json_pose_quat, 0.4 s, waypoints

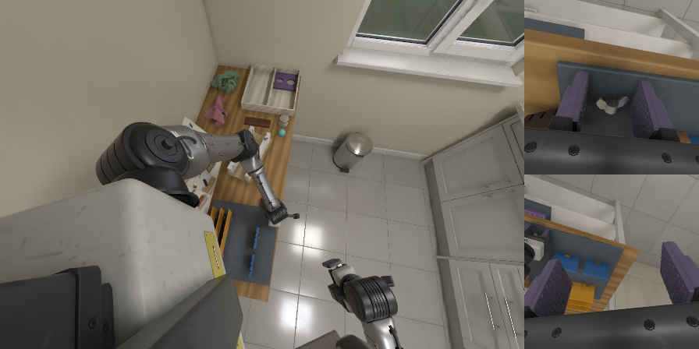R 357 -130 1190, 0 0 -100, 0 -100 0, 94. L 277 138 873, -1 0 -100, -51 -86 0, 46. Base. Head 70 69. Camera 179 52 1808, 12 34 -93, 94 -34 0
{"right": {"position": [0.357, -0.130, 1.190], "rotation": [0.000, 1.000, 0.000, 0.000], "gripper": 0.094}, "left": {"position": [0.277, 0.138, 0.873], "rotation": [0.000, -0.965, 0.262, 0.003], "gripper": 0.046}, "base": [0.000, 0.000, 0.000], "head": [1.223, 1.201]}

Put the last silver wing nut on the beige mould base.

{"left": {"position": [0.277, 0.138, 0.870], "rotation": [0.001, -0.965, 0.263, 0.002], "gripper": 0.006}}
